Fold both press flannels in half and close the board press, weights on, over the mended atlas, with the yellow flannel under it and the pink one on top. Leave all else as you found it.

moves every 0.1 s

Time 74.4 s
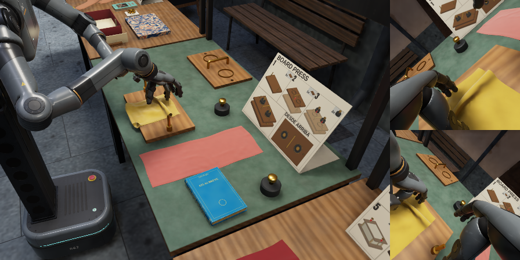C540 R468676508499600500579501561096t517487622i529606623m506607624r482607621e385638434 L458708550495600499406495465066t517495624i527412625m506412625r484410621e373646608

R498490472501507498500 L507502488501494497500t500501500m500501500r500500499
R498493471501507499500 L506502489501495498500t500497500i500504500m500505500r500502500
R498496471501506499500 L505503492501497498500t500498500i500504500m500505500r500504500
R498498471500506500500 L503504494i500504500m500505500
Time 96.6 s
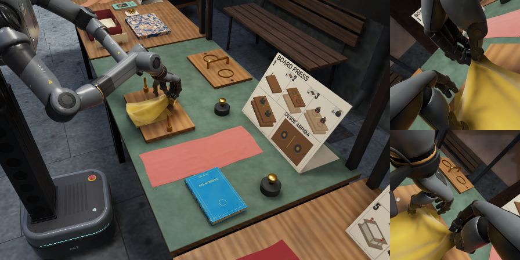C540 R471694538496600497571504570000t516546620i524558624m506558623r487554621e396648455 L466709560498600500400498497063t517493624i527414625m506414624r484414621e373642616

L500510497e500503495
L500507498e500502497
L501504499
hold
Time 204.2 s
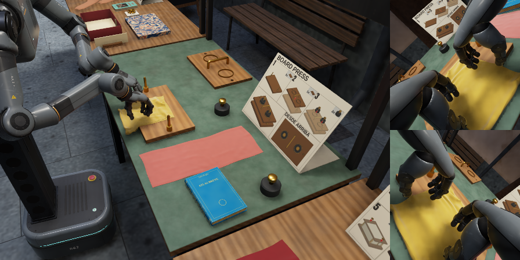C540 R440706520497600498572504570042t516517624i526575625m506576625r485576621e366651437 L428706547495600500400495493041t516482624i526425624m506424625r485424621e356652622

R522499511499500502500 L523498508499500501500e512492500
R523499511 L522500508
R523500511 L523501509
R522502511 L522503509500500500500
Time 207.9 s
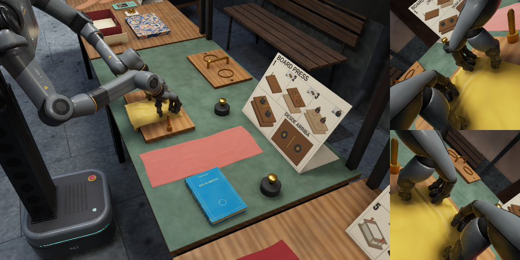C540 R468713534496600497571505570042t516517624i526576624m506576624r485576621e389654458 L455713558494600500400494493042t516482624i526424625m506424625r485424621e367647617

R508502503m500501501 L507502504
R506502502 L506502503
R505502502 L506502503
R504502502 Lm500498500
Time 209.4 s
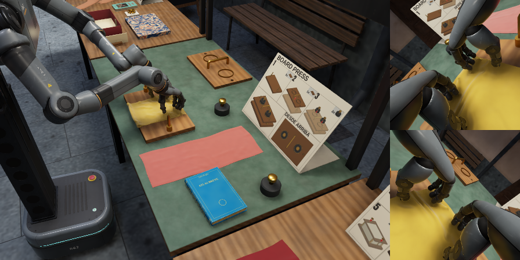C540 R471708535495600497571506570047t516516624i527580625m506579625r485578621e392652459 L458709560494600500400494493047t516484624i527420625m506421625r485422621e368646617

R501465496t500497500i500501500m500502500r500502500 L496466506t500503500i500499500m500498500r500497500
R502462493501501499500t500493500i501506500m500506500r499507500 L491462512500500499500t501507500i501494500m500494500r499493500
R503462488502503498500t500498500i500501500m500501500r500502500 L485462516500500497500t501502500i500499500m500498500r500498500e490491527
R502467484503504498500t501493500i501506500m500507500r499507500 L479465521501500497500t500507500i501493500m500493500r499493500
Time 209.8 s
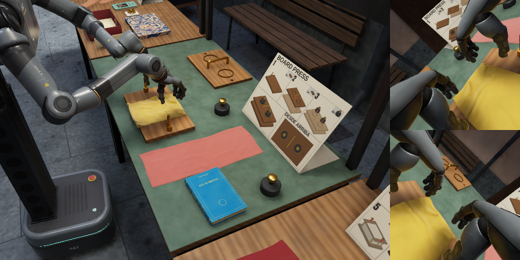C540 R472692532497600498573503568057t516510624i527584625m506584625r484584621e393649454 L455693564496600500400496493058t517490624i527416625m506416625r484416621e366642626

R502472482502505498500t501498500i500502500m500502500r500502500 L476469524501500497500t500502500i500498500m500498500r500499500
R503479479501505499500t500493500i501507500m500507500r499507500 L474476528500499498500t500507500i501493500m500493500r499494500
R504485477501505499500t500497500i500503500m500502500r500502500 L472483531500499499500t500503500i500498500m500498500r500498500
R505490475501505500500t500492500i501507500m500508500r499507500 L471488533t500508500i501493500m500493500r499492500
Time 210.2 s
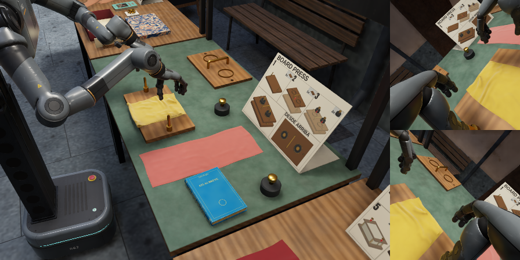C540 R474682523500600501578500563068t517505624i527589625m506589625r484590621e390647447 L444682576501600500400501492069t517496624i527410625m506410625r484411621e355640639

R504493474500505500500t500496500i500503500m500503500r500503500 L470491534t500504500i500497500m500497500r500497500e467487529
R504496472500505500500t500492500i501508500m500508500r499508500 L471493535500499501500t500508500i501492500m500492500r499492500e465484528
R504497472500504500500t500496500i500504500m500504500r500504500 L471494536500498500500t500503500i500497500m500496500r500497500e463483525
R505497471500504500500t500492499i501508499m500508499r499508500 L471495536t500508499i501492499m500492499r499492500
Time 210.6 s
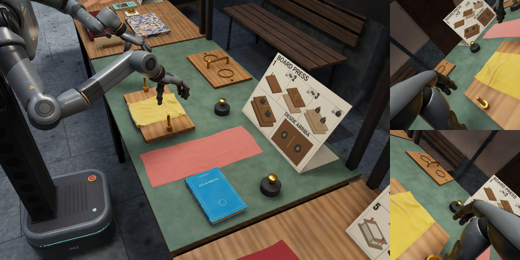C540 R476680511500600502582499557083t517497624i528597625m506596625r483597621e387645442 L431679591501600500400501491083t517503624i528403625m506404625r483404621e339634651

R505497470499505500500t500496500i500503500m500504500r500504500 L471495535500499501500t500504500i500497500m500496500r500496500
R504498470499504500500t500492499i501508499m500509500r499507500 L471496535500498501500t500508498i501494499m500492499r499491500
R504498470500504500500t500498500i500502500m500502500r500502500 L471497536t500502500i500498500m500498500r500498500
R504498469500504500500t500495499i500504499m500505500r500505500 L472497536501498500500t501505499i501495499m500495500r500495500
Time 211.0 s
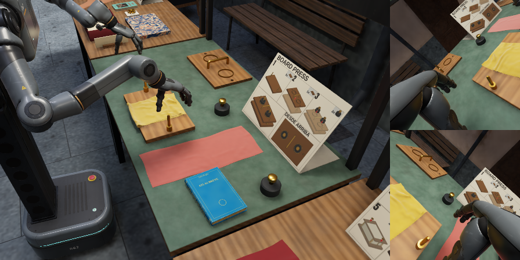C540 R478679499500600501585499552096t517490623i529604624m506604625r482603621e383642436 L419677606501600500401501489096t516510623i529398624m506397624r482396621e321623659

R504498469500504500500 L473496536e464455511
R504499470500504500500r500503500 L474498535500498501500m500497500
R504500473500503500500r500501500 L477499531
R504500478499503500500 L481500526
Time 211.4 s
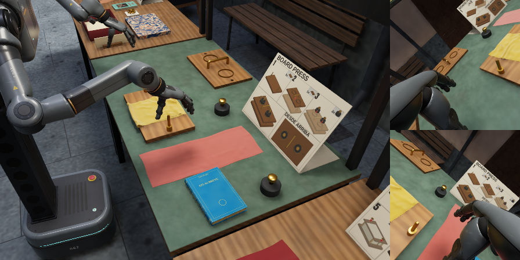C540 R479679486500600502588499547096t516487622i529606624m506607625r482606621e380640432 L408676621500600500401500486096t517513622i529394624m506394625r482393621e307603662

R503500483 L485500520500499500500
R502500488500501500500 L490500514
R502499493500501500500 L494500508
R501500497 L497500504
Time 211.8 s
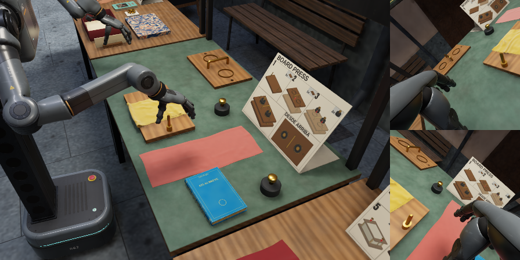C540 R480678481500600501589499545096t516487622i529606624m506607625r482607621e379639431 L403676627501600500401501485096t517513622i529394624m506393625r482393621e304592661

hold
hold
hold
B500500498
B500500493
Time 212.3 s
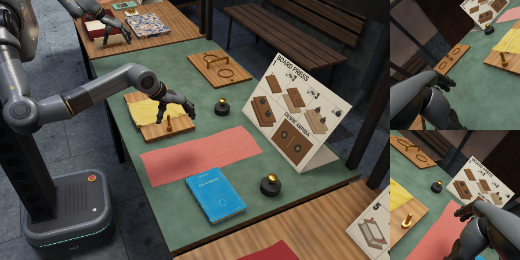C540 R480679480500600501589500545096t516487622i529606624m506607625r482607621e379639431 L403676628500600500401500485096t517513622i529394624m506393625r482393621e304591661

B500500484
B500500475
R500500498 L501500499 B500500466
B500500459
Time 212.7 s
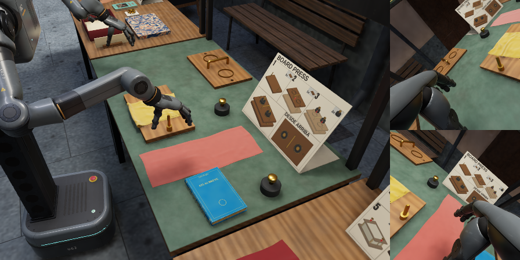C540 R477678470500600501592500539096t516487622i529606624m506607625r482607621e372639427 L409676622500600500400500492096t517513622i529394624m506393625r482393621e312591662

B500500452
R499500499 L500499499 B500500446
B500500440
B500500435
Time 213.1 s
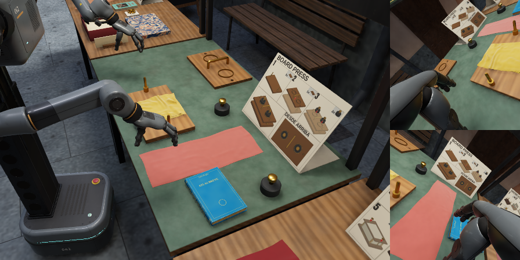C540 R465678445500600501597500524096t516487622i529606624m506607625r482607621e355639419 L422676606500600500400500508096t517513622i529394624m506393625r482393621e333592661

L500500499 B500500430
B500500424
B500500421
R499500499 B500500418
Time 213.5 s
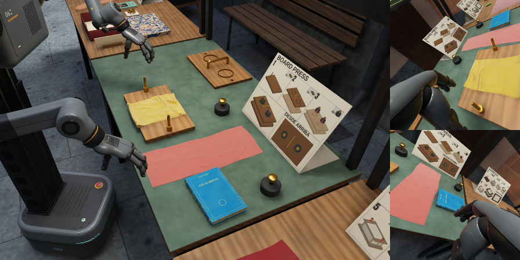C540 R442678415500600501600500502096t516487622i529606624m506607625r482607621e329639414 L436676582500600500404500529096t517513622i529394624m506393625r482393621e361592655

B500500416
B500500415
B500500416
B500500416
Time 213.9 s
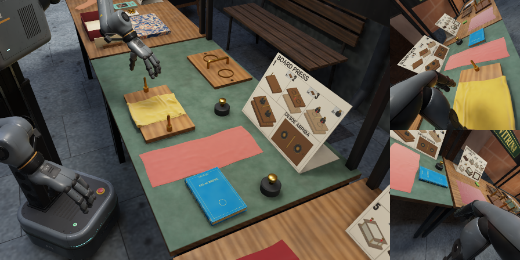C540 R409679388501600501597500477096t516487622i529606624m506607625r482607621e300639415 L445676551500600500415500552096t517513622i529394624m506393625r482393621e390592640

L500500500 B500500417
B500500420
B500500424
B500500428
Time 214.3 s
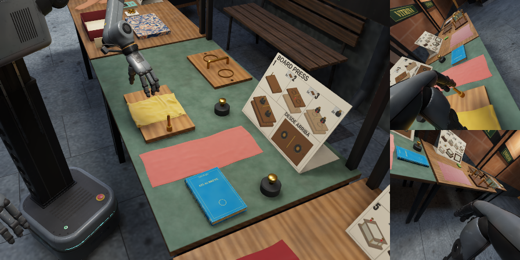C540 R372679370501600501589500455096t516487622i529606624m506607625r482607621e272639423 L446676520500600500429500571096t517513622i529394624m506393625r482393621e414592620

B500500432
B500500438
R501500501 B500500444
L500500501 B500500450
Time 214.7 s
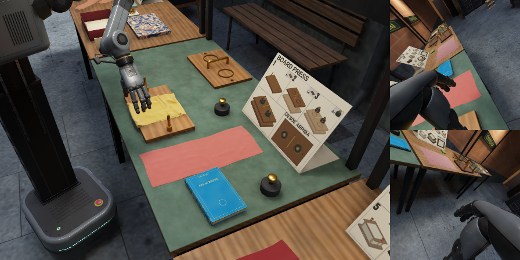C540 R341679363501600500579500439096t516487622i529606624m506607625r482607621e253639434 L441676496500600500444500583096t517513622i529394624m506393625r482393621e429592600

B500500457
R501499500 B500500465
L501500501 B500500473
B500500481
